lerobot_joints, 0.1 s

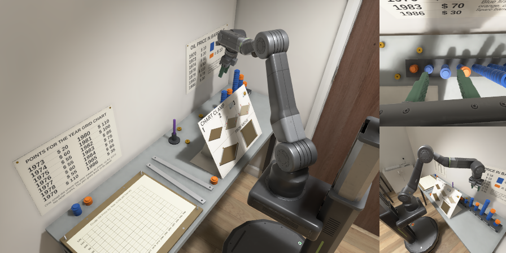R joints 31 45 53 9 70 -37, 616 -371 258, 26 1 -96, 7 -100 1, 50. Torso joints 455. Base. Camera -81 882 1011, 46 -63 -62, -80 -60 1
{"j1.pos": 31.0, "j2.pos": 44.9, "j3.pos": 52.9, "j4.pos": 9.0, "j5.pos": 69.5, "j6.pos": -37.4, "grip.pos": 45, "t1.pos": 455.2, "forward.pos": 0.0, "left.pos": 0.0, "turn_left.pos": 0.0}

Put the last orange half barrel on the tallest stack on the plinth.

{"j1.pos": 26.2, "j2.pos": 42.4, "j3.pos": 58.6, "j4.pos": 8.7, "j5.pos": 66.3, "j6.pos": -34.4, "grip.pos": 45, "t1.pos": 455.1, "forward.pos": 0.1, "left.pos": -0.1, "turn_left.pos": 0.0}
